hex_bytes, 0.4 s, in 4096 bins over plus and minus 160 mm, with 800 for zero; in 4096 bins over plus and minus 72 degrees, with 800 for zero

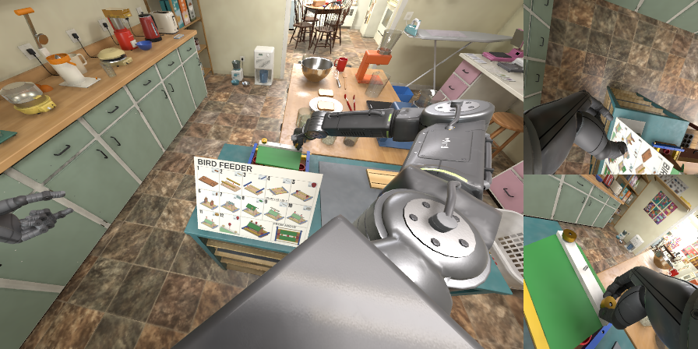R 155 519 562, 0 100 0, -19 0 98, 16, tips 13 26 104, 19 52 105, 5 56 106, -11 48 102, -23 49 92. L -424 331 178, 60 40 69, 32 -91 25, 25, tips 13 -13 105, 13 -66 106, 6 -37 62, -8 -34 56, -18 -33 50. Base. Head -35 52. Camera 686, 0 79 61, 100 0 0

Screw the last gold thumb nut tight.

8008008008018008C5FCC8008008008008008008008008008008008008008008008017FD7FD800800800AF4800800800800800800800800800800800800800800800800800800800800
